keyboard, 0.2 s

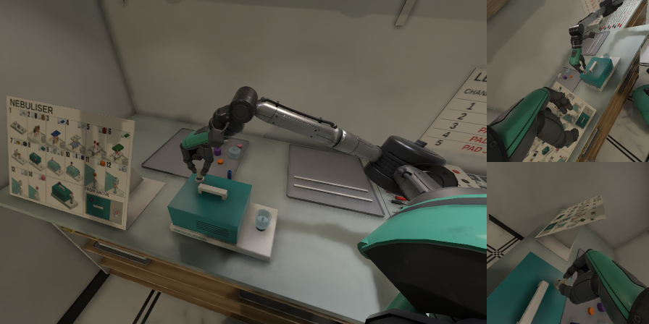R -99 331 364, -2 100 -1, -96 -2 27, 3, tips 16 34 124, 16 59 126, 7 45 62, -10 43 56, -22 42 51. L -390 130 192, 0 100 -2, -66 -1 -75, 38, tips 15 -20 124, 24 -73 125, 6 -73 125, -10 -40 66, -22 -39 59. Base. Head -31 33. Camera 1309, 4 63 77, 100 -6 0

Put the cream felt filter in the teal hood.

R> f4 s1 x3
